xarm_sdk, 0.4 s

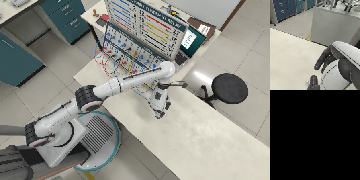R 607 -437 80, 4 -42 -91, -100 -3 -3, 8, tips 24 46 154, 25 88 156, 9 62 105, -14 57 94, -30 55 85. Base. Camera 385 -414 892, 24 26 -93, 65 -76 -5
arm.set_servo_cartesian([606.7, -436.7, 79.8, -177.9, -24.7, -89.0])
arm.set_gripper_position(47)
arm.move_thumb(24.3, 45.9, 154.5)
arm.move_index(24.9, 87.7, 156.4)
arm.move_middle(9.1, 61.7, 105.4)
arm.move_ring(-13.9, 57.1, 93.6)
arm.move_little(-30.1, 55.4, 84.6)
base.move(0.0, 0.0, 0.0)

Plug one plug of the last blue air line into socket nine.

arm.set_servo_cartesian([608.7, -438.3, 19.9, -176.5, -26.4, -91.5])
arm.set_gripper_position(46)
arm.move_thumb(24.4, 45.7, 154.5)
arm.move_index(24.7, 87.3, 156.2)
arm.move_middle(8.3, 62.0, 105.5)
arm.move_ring(-14.0, 57.9, 93.1)
arm.move_little(-29.9, 55.4, 84.4)
base.move(0.1, 0.1, 0.0)
